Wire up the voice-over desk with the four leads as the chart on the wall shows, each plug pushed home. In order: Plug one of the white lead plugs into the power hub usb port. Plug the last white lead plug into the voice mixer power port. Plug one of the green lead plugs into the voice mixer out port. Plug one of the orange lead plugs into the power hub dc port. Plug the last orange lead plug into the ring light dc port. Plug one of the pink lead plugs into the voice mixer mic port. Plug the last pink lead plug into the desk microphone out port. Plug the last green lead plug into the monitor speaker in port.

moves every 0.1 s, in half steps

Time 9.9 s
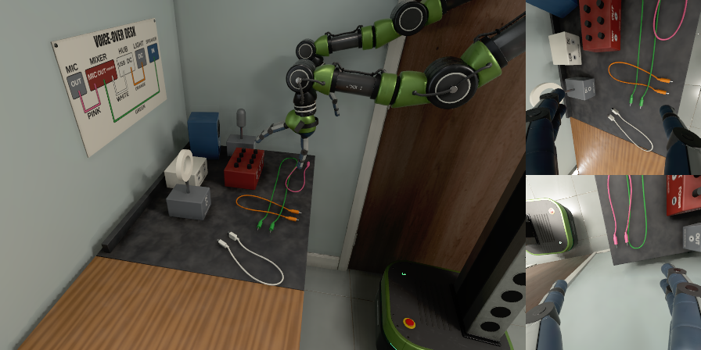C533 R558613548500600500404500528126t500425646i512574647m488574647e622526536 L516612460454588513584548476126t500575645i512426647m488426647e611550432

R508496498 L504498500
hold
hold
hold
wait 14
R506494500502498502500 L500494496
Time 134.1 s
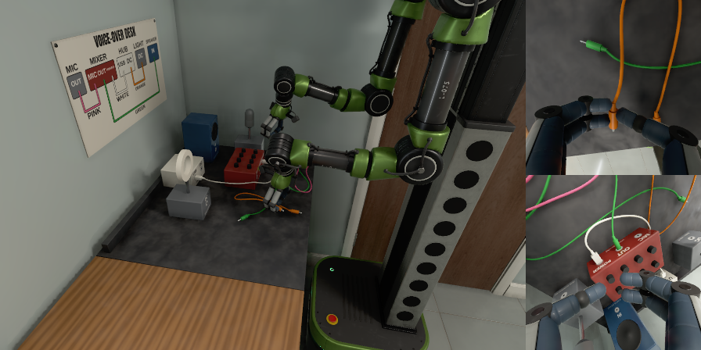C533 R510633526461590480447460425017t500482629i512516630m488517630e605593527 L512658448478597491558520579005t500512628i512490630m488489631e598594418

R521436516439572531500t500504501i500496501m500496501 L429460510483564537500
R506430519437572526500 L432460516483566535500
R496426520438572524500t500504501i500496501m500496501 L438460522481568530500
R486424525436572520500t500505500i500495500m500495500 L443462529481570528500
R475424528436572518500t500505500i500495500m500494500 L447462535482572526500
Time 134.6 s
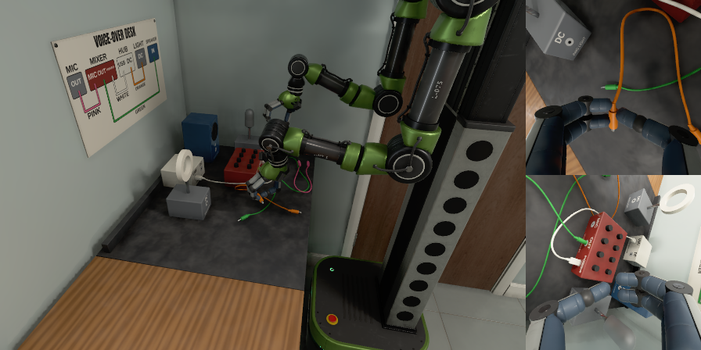C533 R509619530434570473433428479005t500489629i512511631m488511631e615594527 L498650452454589496579543544005t500512628i512490630m488490631e593594419

R467428533434572514500t500505500i500495500m500495500 L454464540482572522500
R459432534435572510500t500505500i500495500m500495500 L456464544482572520500
R451438536433572506500t500501499i500499499m500499499 L461466549482572516500
R447442533436570500500t500503498i500497498m500497498 L465466551483574514500
R449454525440562497500t500505497i500496498m500495498 L471466554483574512500
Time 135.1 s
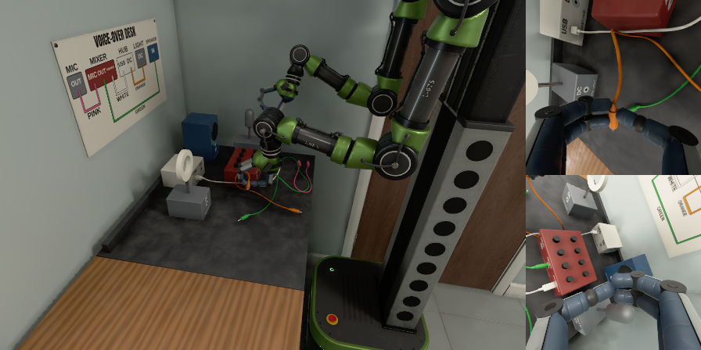C533 R500606537419555482443430542000t500494628i512506630m488506630e612594528 L490644461445583511583556497005t500512628i512490630m488490631e586593422

R456466516450552493500t500506497i500495498m500495498 L475466556483576510500
R473480510466534495500 L479466558481576510500
R486488503 L483464559481576508500
R496494502492508499500i500497499m500497499 L485464557479576508500
L485460557479574506500
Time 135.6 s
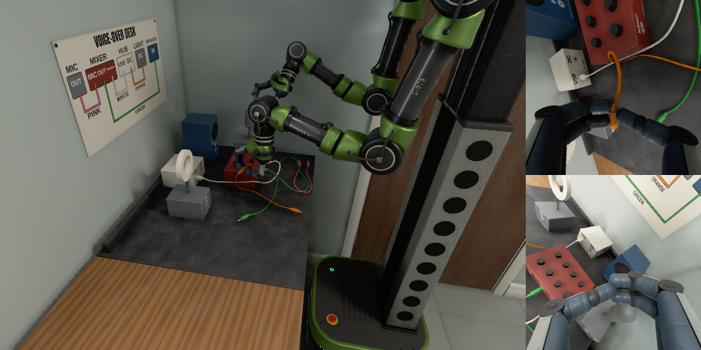C533 R495603539417555488452441565000t500496627i512504629m488504630e608593529 L486637473450582528566557451005t500512628i512490630m488490631e579592426

L485458555477574506500
R502498498m500497498 L483454553478574504500
Rt500504498 L486456547480566504500
L486458539482556504500
L492470525488538505500
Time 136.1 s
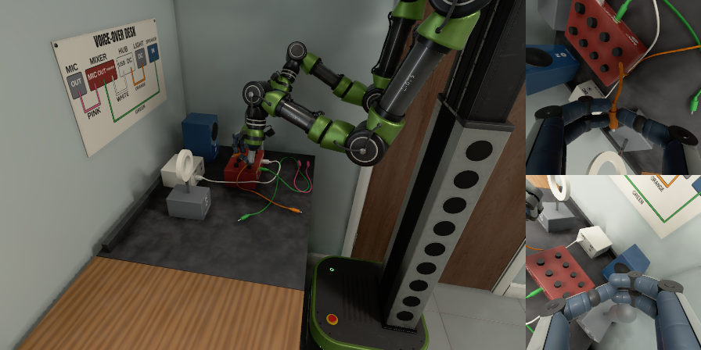C533 R495603539417555488452441565000t500496628i512504630m488504629e608594529 L483629483462585537535550421005t500512628i512490630m488490631e572590432

hold
hold
L502496500
hold
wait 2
B500502505
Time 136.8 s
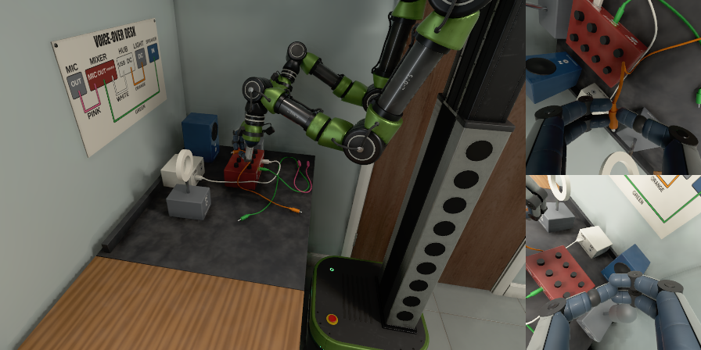C533 R495603539417555488452441565000t500496628i512504630m488504629e608594529 L483628484463585537529549418005t500512628i512490630m488490631e570590433

B497507519
B493514537
B489520552
B487523560
B487523559
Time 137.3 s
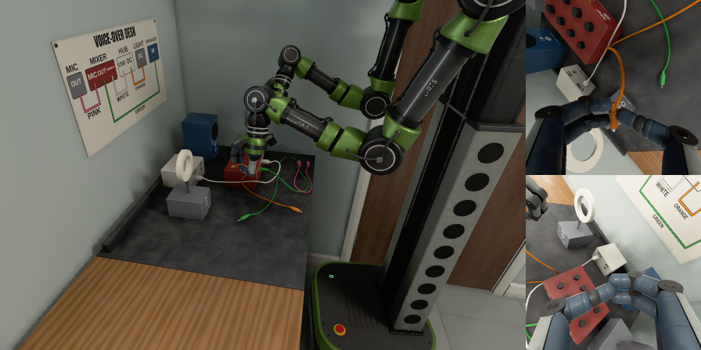C533 R489603512420555476443441558000t500496628i512504630m488504629e603594519 L485628456458585532541549423005t500512628i512490630m488490630e579590418

B489519551
B493513535
B497505517
L497500509498500499500
L497500508
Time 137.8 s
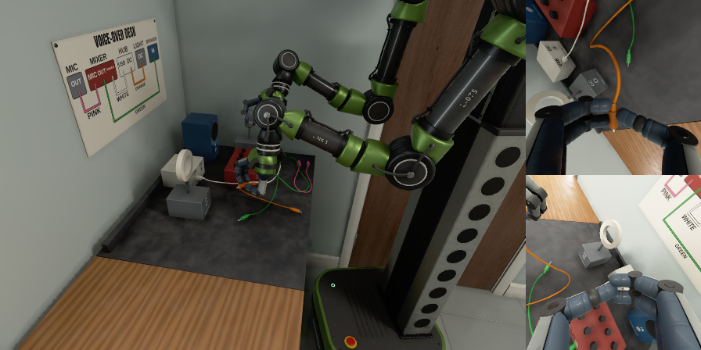C533 R488603490423555468437441551000t500496628i512504630m488504629e600593510 L490627434455585528549549428005t500512628i512490630m488490630e587589408

R501500503
hold
hold
hold
hold
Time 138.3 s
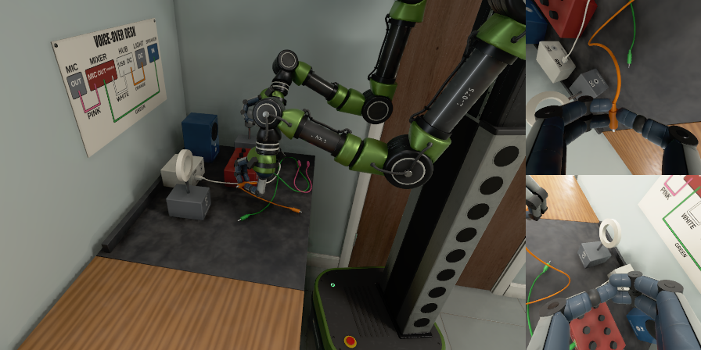C533 R488603491423555468437441551000t500496628i512504630m488504629e600594510 L489628435455585527549549427005t500512628i512490630m488490630e587590408

hold
hold
hold
hold
hold
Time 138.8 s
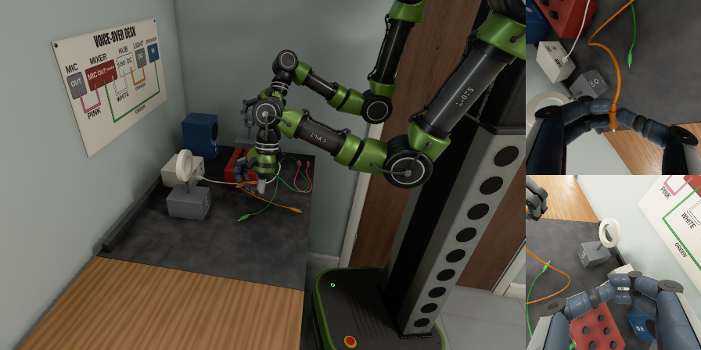C533 R488603491423555468437441551000t500496628i512504630m488504629e600594510 L489628435455585527549549427005t500512628i512490630m488490630e586590408

hold
R503506499e498506499 L503506499e498506499
R502518501e498518499 L502518501e497518501
R502534501e498536499 L502534501e497534501
R502550501e498548499 L502550501e498548499
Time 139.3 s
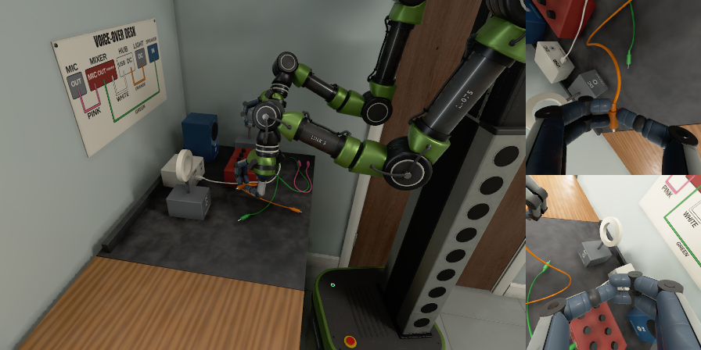C533 R488605491423555468437441551000t500496628i512504630m488504629e600596510 L489630435455585527549549427005t500512628i512490630m488490630e586592408

R503564499e502556501 L501564498e500556500
R503566499e502558501 L501566498e500558500
R503564499e500558500 L503564499e500558500
R503558499e498558499 L503558499e500558500
R503558499e498558499 L503558499e500558500
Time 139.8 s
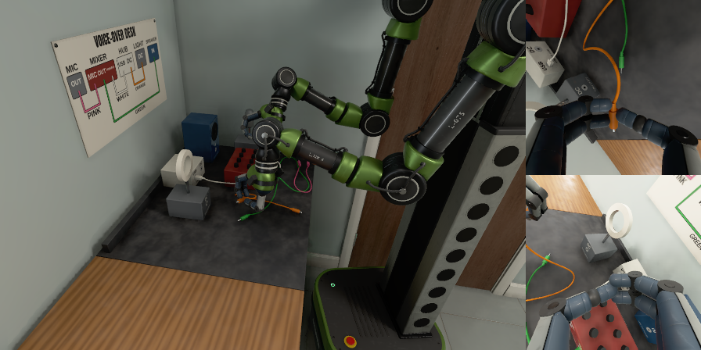C533 R488618491423555468437441551000t500496628i512504630m488504629e601607510 L489642435455585527549549427005t500512628i512490630m488490630e587603408

R503556499e498558499 L503556499e498558499
R503556499e497558501 L502556501e497558501
R503558499e498558499 L502558501e497558501
R502556501e497558501 L502556501e497558501
R502558501e497558501 L503558499e498558499
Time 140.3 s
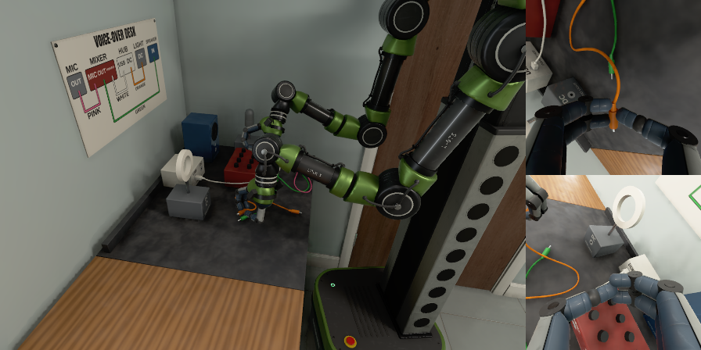C533 R488629491423555468437441551000t500496628i512504630m488504629e601618510 L489654435455585527549549427005t500512628i512490630m488490630e587614408

R502556501e497558501 L503556499e498558499
R501554498e496558501 L503554499e498558499
R501546498e494558500 L503548499e496558501
R501534498e494550500 L500536500e496550501
R503520499 L500520500
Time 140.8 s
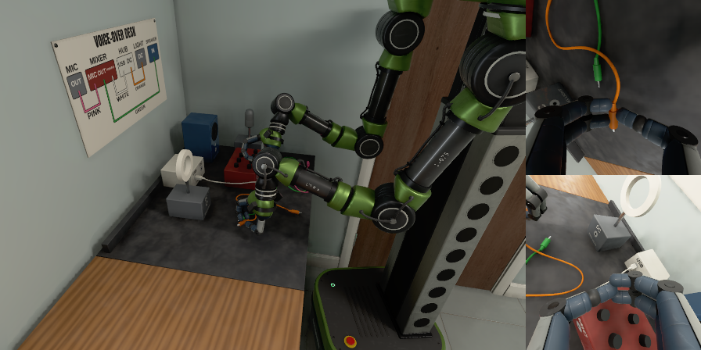C533 R488639491423555468437441551000t500496628i512504630m488504629e600629510 L489664435455585527549549427005t500512628i512490630m488490630e587625408

hold
hold
hold
hold
R485502499488512492500
R467504497474524482500 L501500503498504499500
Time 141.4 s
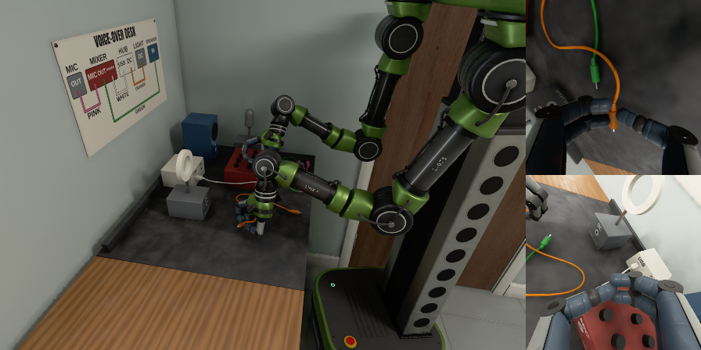C533 R487640491423555468437442552000t500496628i512504630m488504629e600631510 L489665435455585527549549427005t500512628i512490630m488490630e586627408

R444502497459538473500 L498498516488518498500
R429500498447546464500 L494496536475538493500
R419494501437552461500 L478490558460560488500
R414490504432552457500 L461484575448578484500
R412488503431550456500 L440476581444588478500t500498500i500501500m500503499
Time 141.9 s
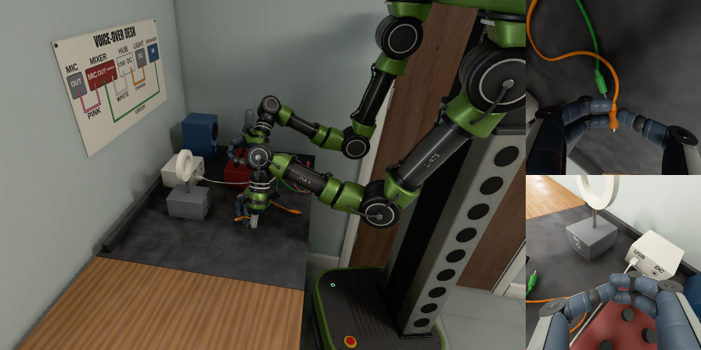C533 R474641491426561471449479583000t500496628i512504630m488504629e588629512 L487664442466591522529533410005t500512628i512490630m488490630e579624413

R412484503429548456500 L426470578445590474500
R413482501427546453500 L421470561452584473500
R413480499426544453500 L429476545461572473500t500498499i500502499
R415478494426542451500 L448496526474548482500t500498499i500503499m500502499
R415480487427538449500 L466514513486526491500t500499502i500502501m500502501
